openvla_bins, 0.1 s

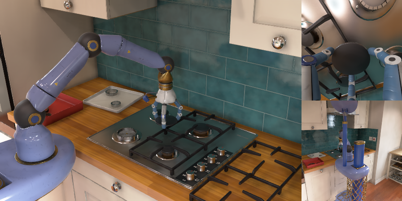R 68 82 1729, 3 91 42, 19 -41 89, 92, tips 0 -57 147, 46 26 147, -46 26 147. Base. Camera 882, -3 -91 -42

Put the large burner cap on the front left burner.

113 128 128 128 128 128 139 128 128 128 128 128 128 128 128 128 128 128 128
